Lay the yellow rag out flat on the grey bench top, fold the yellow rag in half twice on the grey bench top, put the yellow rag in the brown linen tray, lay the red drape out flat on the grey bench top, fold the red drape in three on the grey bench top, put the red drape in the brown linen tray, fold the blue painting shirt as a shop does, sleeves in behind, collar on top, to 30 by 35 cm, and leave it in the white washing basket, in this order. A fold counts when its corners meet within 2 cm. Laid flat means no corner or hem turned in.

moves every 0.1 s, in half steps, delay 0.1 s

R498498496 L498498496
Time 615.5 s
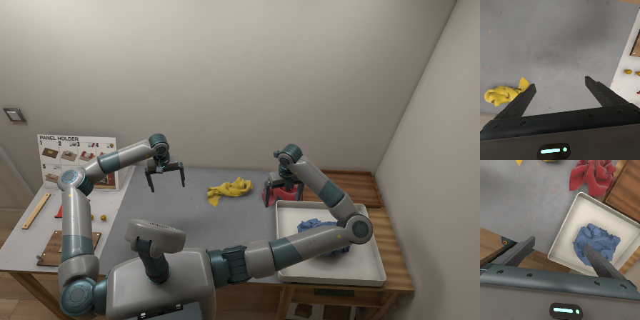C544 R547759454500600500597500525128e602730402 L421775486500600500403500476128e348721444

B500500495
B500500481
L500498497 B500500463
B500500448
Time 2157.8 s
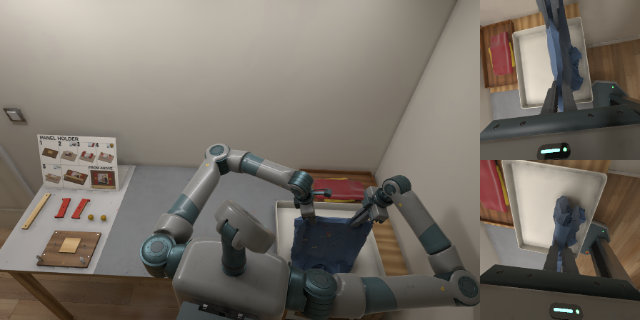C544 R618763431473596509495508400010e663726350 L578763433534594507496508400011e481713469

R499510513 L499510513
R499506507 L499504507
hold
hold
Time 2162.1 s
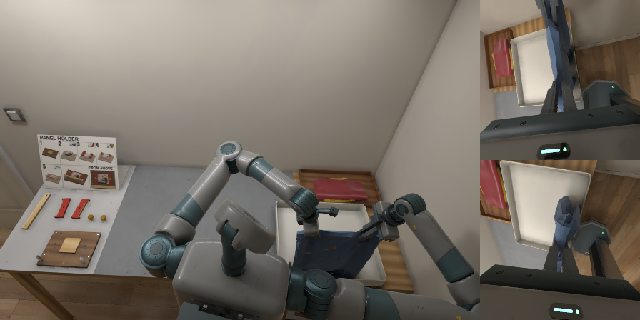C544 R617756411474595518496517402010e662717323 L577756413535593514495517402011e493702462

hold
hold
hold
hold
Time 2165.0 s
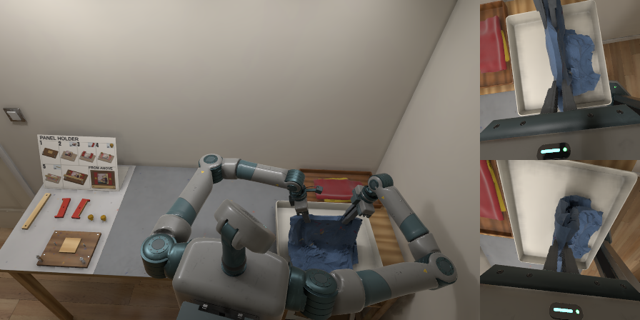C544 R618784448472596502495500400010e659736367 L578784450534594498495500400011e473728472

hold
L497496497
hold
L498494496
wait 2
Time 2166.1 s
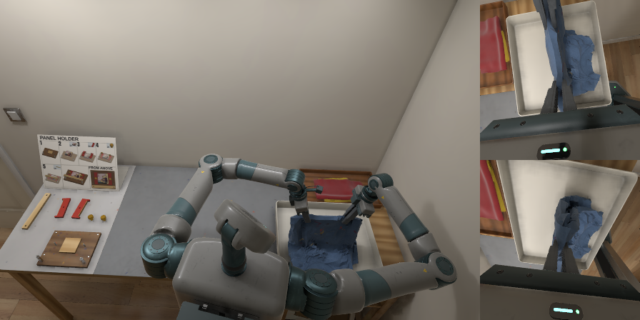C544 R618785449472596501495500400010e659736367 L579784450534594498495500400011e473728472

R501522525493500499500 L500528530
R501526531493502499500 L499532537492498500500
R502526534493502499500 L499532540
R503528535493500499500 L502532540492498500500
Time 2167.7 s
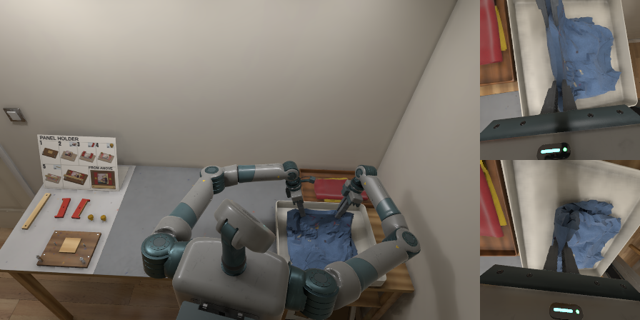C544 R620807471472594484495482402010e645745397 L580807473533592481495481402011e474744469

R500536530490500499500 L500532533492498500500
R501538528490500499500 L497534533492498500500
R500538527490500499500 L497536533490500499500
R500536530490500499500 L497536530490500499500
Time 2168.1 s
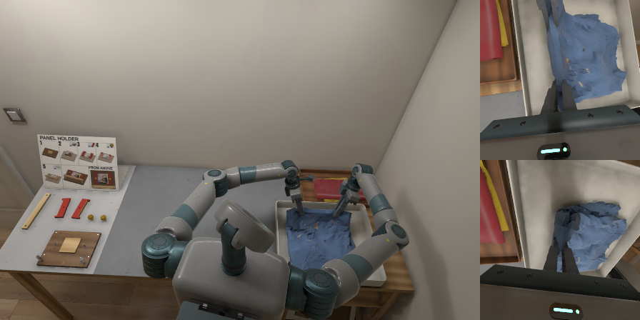C544 R621813476471593478495476403010e638747405 L580813479533591476496476403011e477747467

R497534530490500499500 L497536530490500499500
R498528526491500498500 L498528523492500500500
R498520517 L499520516494500500500
R498510509497500497500
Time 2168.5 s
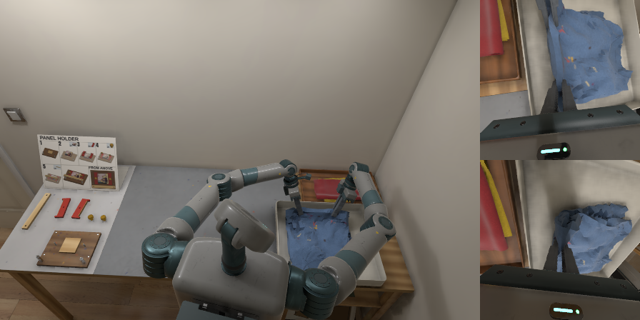C544 R621819481471592473495471404010e631748414 L581818483533590471496471404011e482750465

R499502501
hold
hold
hold
hold
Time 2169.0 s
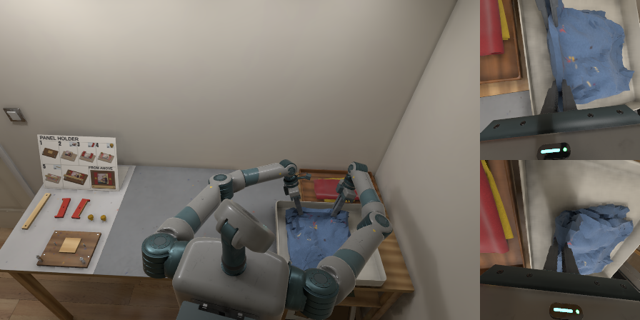C544 R621819481472592473495471405010e630748415 L581819483533590471496471404011e482750464

hold
L497498500
hold
hold
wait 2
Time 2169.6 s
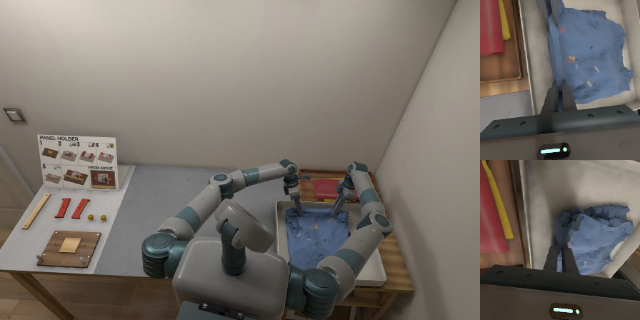C544 R621819481472592473495471405010e630748415 L581819484533590471496471404011e483750464

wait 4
R497500497497500500500 L496500499497500500500
R496502499496500502500 L494504500494500500500
R496508502493500502500 L493510502492500500500
R494512503489500501500 L493516505490500499500
R496514504487500499500 L493518505490500499500
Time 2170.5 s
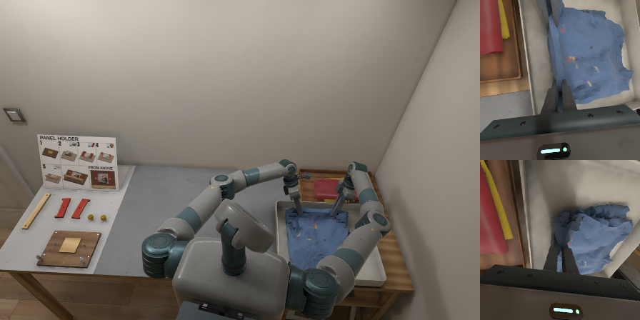C544 R621820482471591471495469405010e628748417 L580820484532589469496469405011e484750463

R494514503487500499500 L493520502489500501500
R496510502490500499500 L493516502492500500500
R496508499 L494510497493500502500
hold
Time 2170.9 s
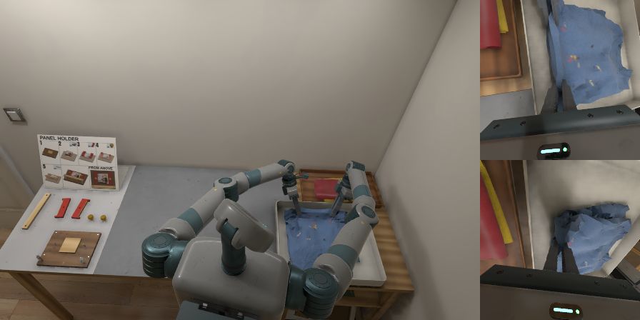C544 R620823483470589465496462408010e619747424 L580824485533587463496463407011e489751461

R496500496499500499500 L496500496
hold
hold
R497496494
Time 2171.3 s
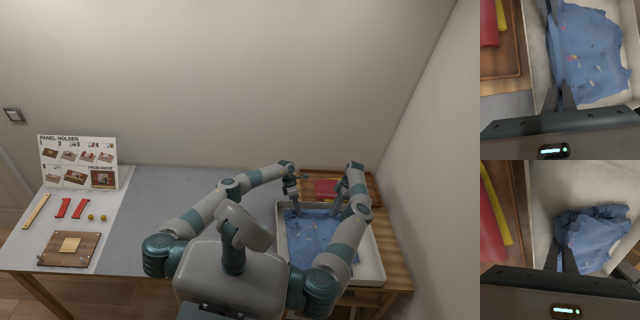C544 R620824483470588464495461408010e615747427 L580824485532587462496461408011e491751460

hold
hold
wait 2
R492494490 L494496495
hold
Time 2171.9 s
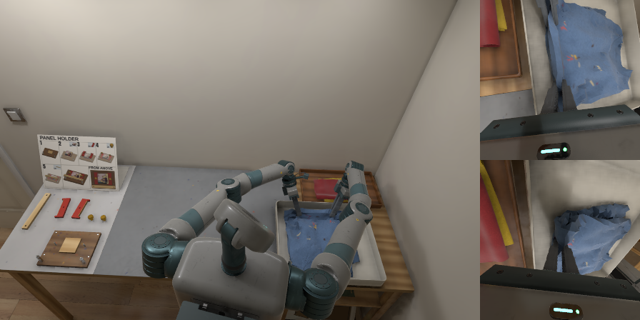C544 R620824483470588464495461408010e615747427 L580824485532587462496461408011e491751460

hold
L494498495499500499500
hold
R495498493
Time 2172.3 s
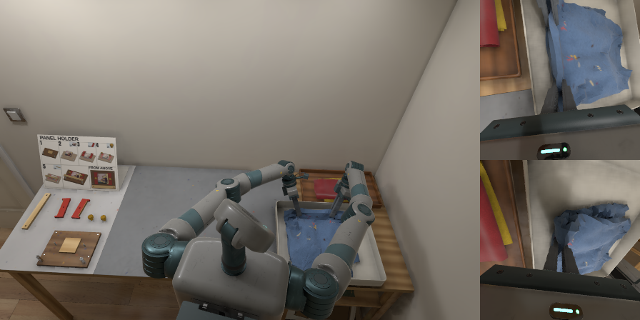C544 R620823483470588464495461408010e617747426 L580824485532587462496461408011e490752460

hold
hold
R497500503500500500522 L497494503500500500522
R498502509 L498494509
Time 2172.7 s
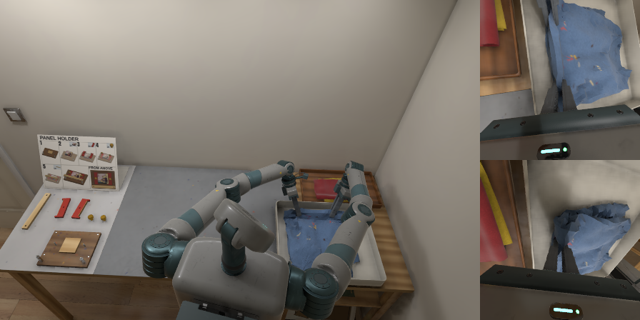C544 R620824483470588464495461408010e616747426 L580825485532587462496461408014e490752460

L498492509
R494498500 L496494504501500499497
hold
hold
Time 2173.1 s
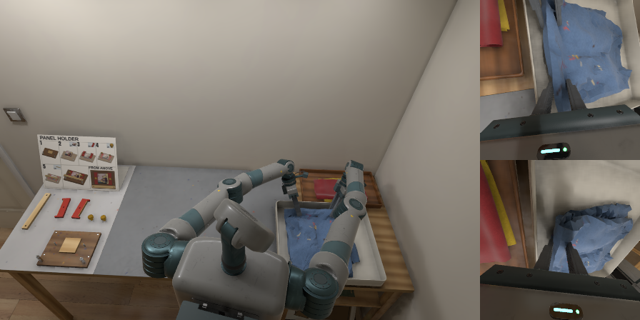C544 R620824485470588464495461408032e609746431 L580824487533586462496461408030e492750459

hold
hold
hold
L496498496500500500505
hold
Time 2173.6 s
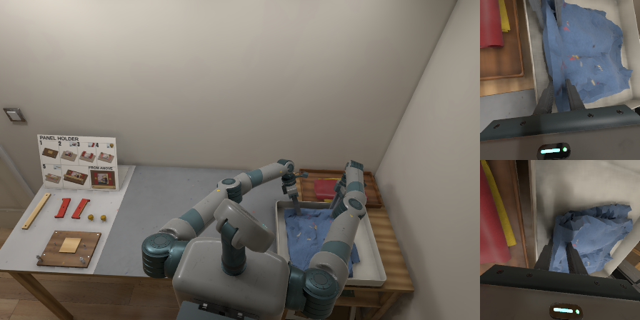C544 R620824485470588464495461408032e609746431 L580824487533587462496461408030e492751459

hold
R492496490
L496496496
hold
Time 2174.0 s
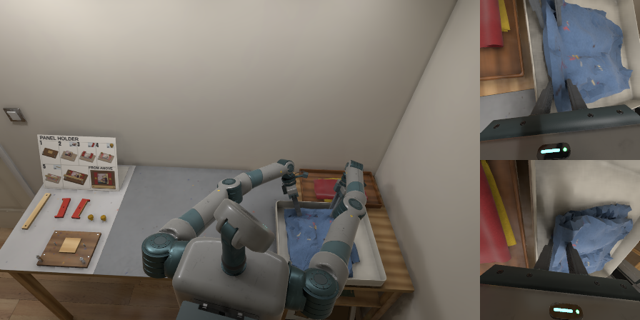C544 R620824485470588464495461408032e610746431 L580824487533587462496461408035e492750459

R495494490 L496496496500500500503
hold
L496496496500500500496
hold
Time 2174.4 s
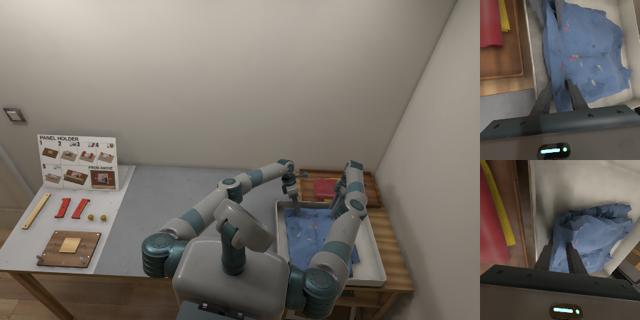C544 R620824485470588464495461408032e611746430 L580824487533587462496461408038e492750459

hold
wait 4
R494490495 L497492497501500499500
R494486497503498500500 L499488499
R494478500506498500500 L497480503506500500500
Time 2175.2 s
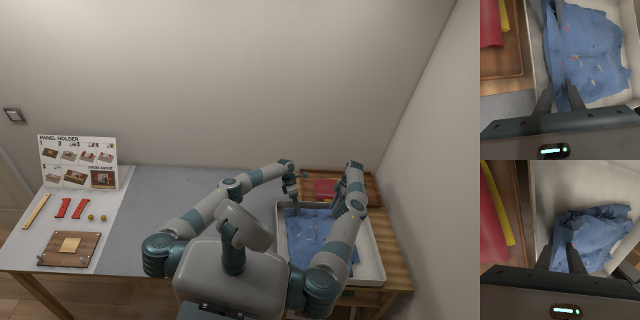C544 R620824485470588464495461408032e611746430 L580824487533587462496461408032e492750459

R496472502508500500500 L496474504507500498500
R497466503508500500500 L496470504508500500500
R497464503510500498500 L495468506508500500500
R494462503510500498500 L496464507508500500500
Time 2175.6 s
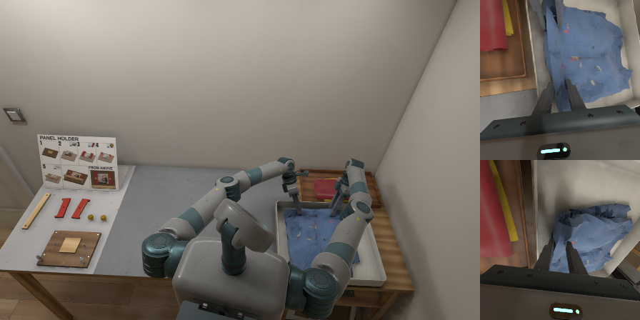C544 R620821486471590467496464407032e616746427 L580821488533588465495464407032e489749461

R494464503508500500500 L496462507510500498500
R494464503508500500500 L497460503510500498500
R494464503508500500500 L496464502508500500500
R496468502507500501500 L494470500506500500500
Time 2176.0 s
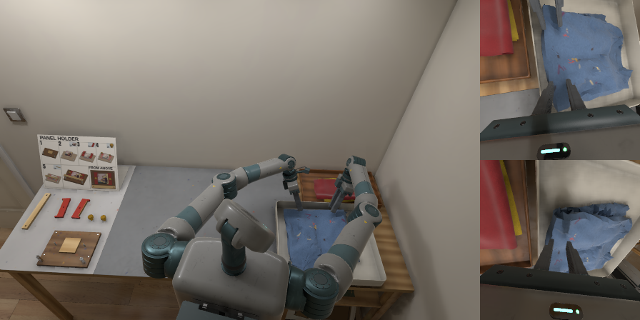C544 R620815487472591471496469405032e622744423 L580815489533589470495469405032e486746464

R497476500 L497478497506500500500
R499484499
hold
L496496499
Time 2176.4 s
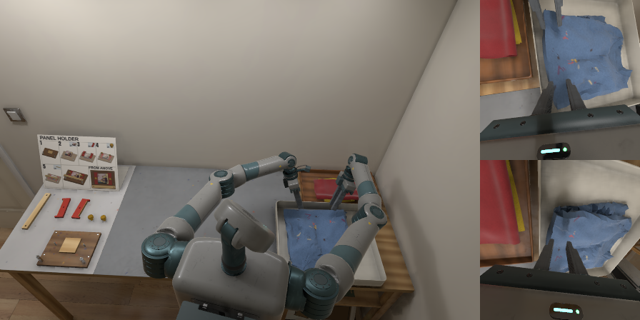C544 R620812488471592474496472404032e625743421 L580812490533590473495473404032e483744465

hold
R498496496501500499500
hold
R498498496
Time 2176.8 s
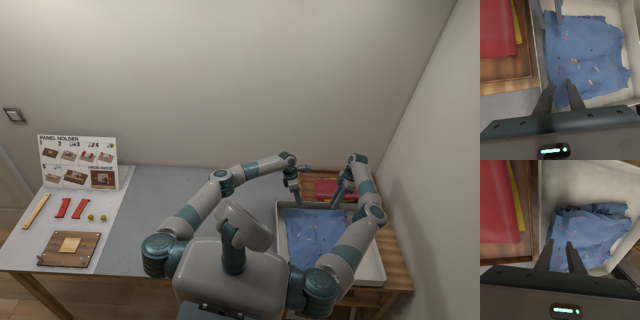C544 R620811488472592474496472404032e625743420 L580811490533590473495473404032e483744466

R496498496
hold
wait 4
R500498500
L499498499
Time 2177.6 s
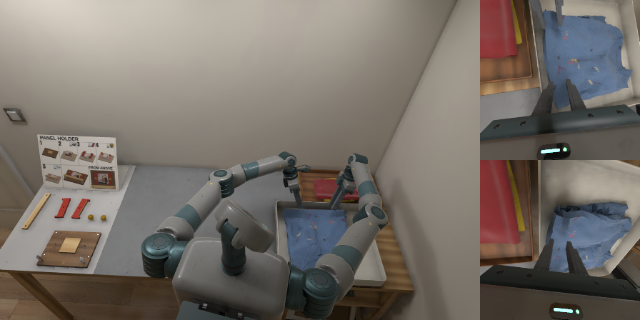C544 R620811488472592474496472404032e626743420 L580811490533590473495473404032e483744466

R499498501
hold
hold
hold
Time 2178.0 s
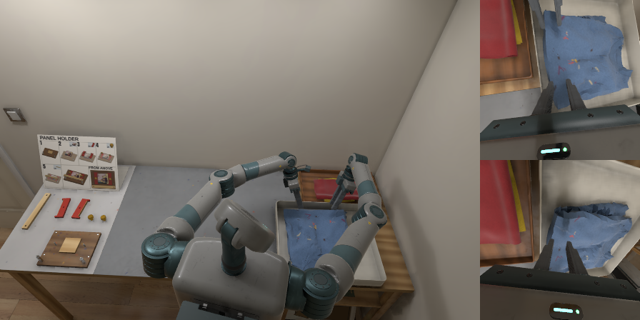C544 R620811488472592474496472404032e625742421 L580812490533590473495473404032e483744465

R497482494506500500500 L496484496503500500500
R497468492510500501500 L497468494508500500500
R499452483518502501500 L498444487517500499500
R501446472525502499500 L498426479525500499500
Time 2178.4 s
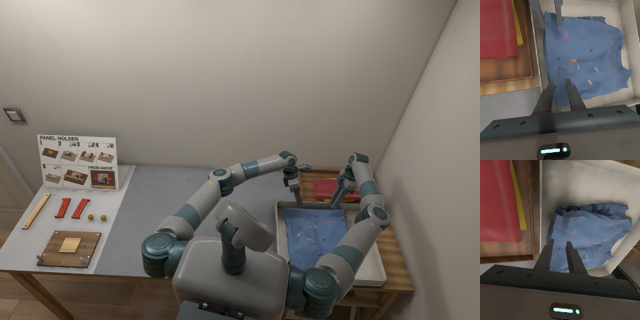C544 R620809488472593477496475403032e627742419 L580809490533591475495475403032e482743466

R510454453528500496500 L484418470531500499500
R521470435525500493500 L468424460531500499500
R533484422519500491500 L453436457528500499500
R543492417515500489500 L443450456523500499500
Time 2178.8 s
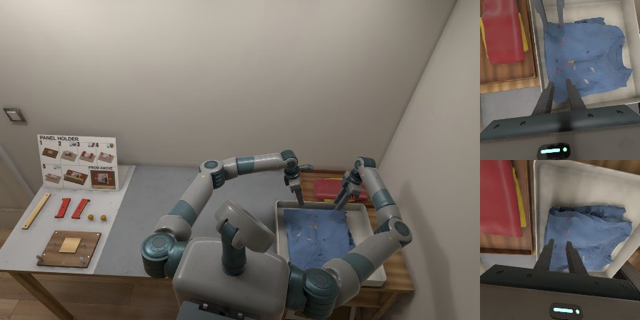C544 R624802479476597493495491401032e644742399 L577796484534594493496494400032e470734472

R551498414512500487500 L437462459517498499500
R557498414509498487500 L434470462514498499500
R558496412506498484500 L430476464511500499500
R560494414503498484500 L429480465508500500500
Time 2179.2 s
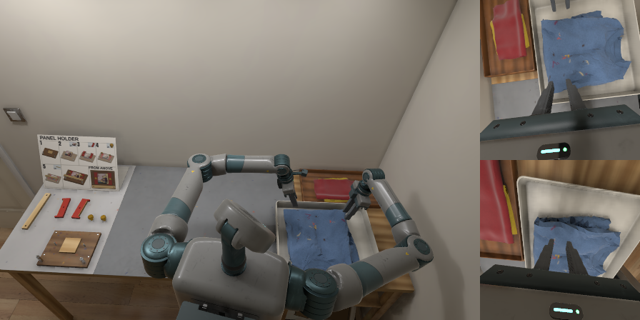C544 R633802466484599499495498400032e654741382 L567790478535594503496504400032e458730476

R562494413503500484500 L428484467507500501500
R564494412502500483500 L426488465504500501500
R564494412502500483500 L427490464
R560494416501500484500 L429494465501500501500
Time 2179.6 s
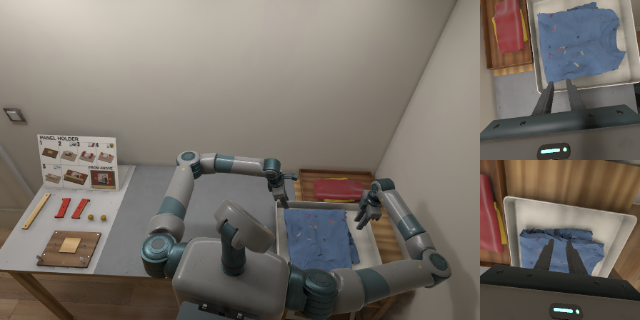C544 R642802453492600501495500400032e658738370 L557788474535594506497508400032e450729477

R548496430499500486500 L441494470
R533496449 L455496478
R517498469 L474498487500500500500
R508498485
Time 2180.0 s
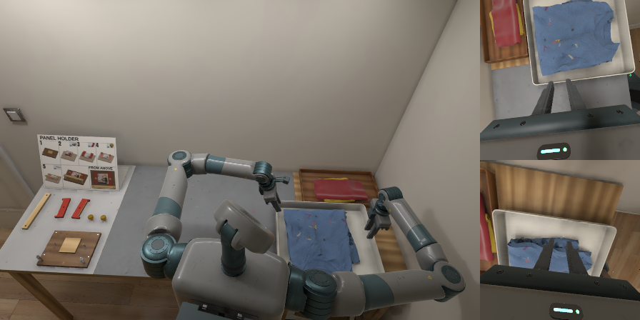C544 R650801442499600501495501400032e661735357 L547788469535594507497508400032e440729477

R501498496499500499500
hold
R497496497
hold
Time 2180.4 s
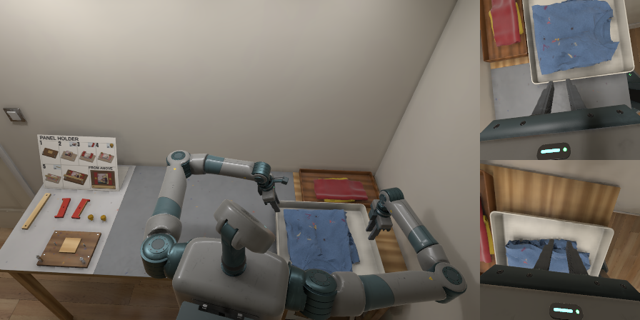C544 R650802442500600500495500400032e662735357 L547788469535594507497508400032e440729477

R497502494500500500516
R498510487
R499522480
R500536470
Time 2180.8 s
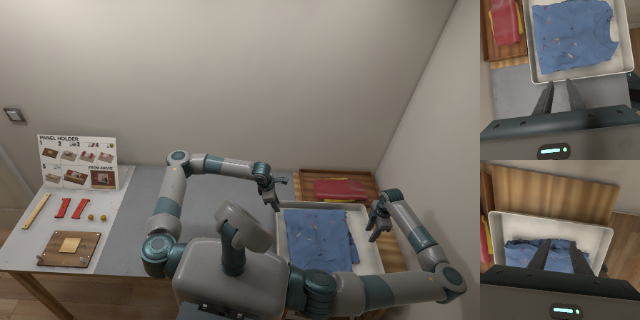C544 R650803440499600500495500400048e662735356 L547788469535594507497508400032e440729477

R498546466501500499500
R498552463
R497554468
R497556473
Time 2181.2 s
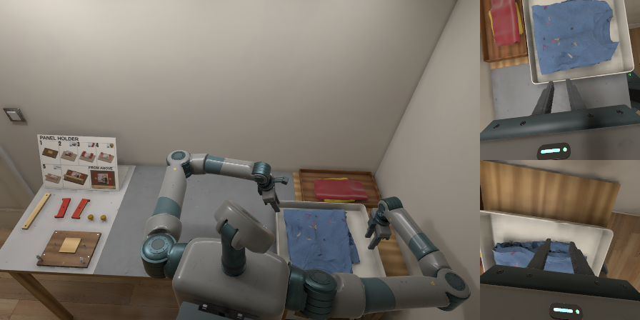C544 R650810436500600500495500400048e662736352 L547788469535594507497508400032e440729477

R496558480
R496562486
R498564490
R500566492
